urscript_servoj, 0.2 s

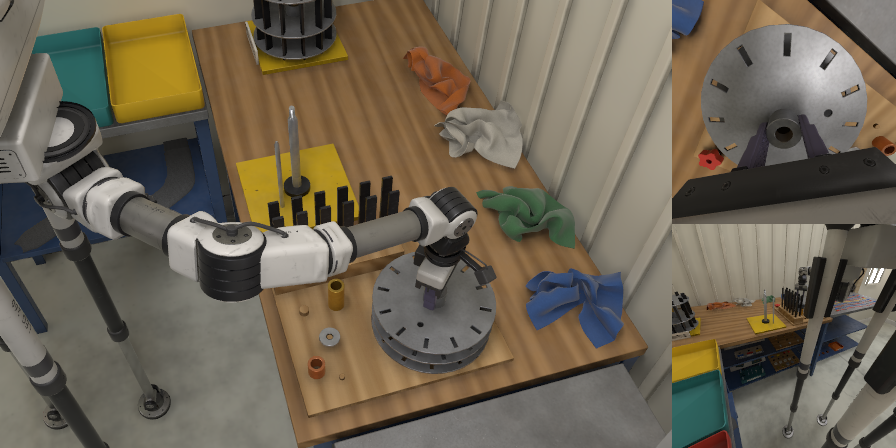R joints 46 101 -107 75 -75 77 59, 844 -105 927, 0 0 -100, -53 -85 0, 40. Torso joints 687. Base. Camera 616 -812 1987, 4 64 -77, 100 -7 0
servoj([0.7980, 1.7571, -1.8605, 1.3145, -1.3094, 1.3471, 1.0213])
rq_move(161)
set_torso([0.687])
set_base([0.000, 0.000, 0.0000])

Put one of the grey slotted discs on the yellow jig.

servoj([0.8096, 1.8057, -1.8240, 1.3240, -1.2781, 1.3874, 1.0197])
rq_move(184)
set_base([0.000, 0.000, -0.0003])
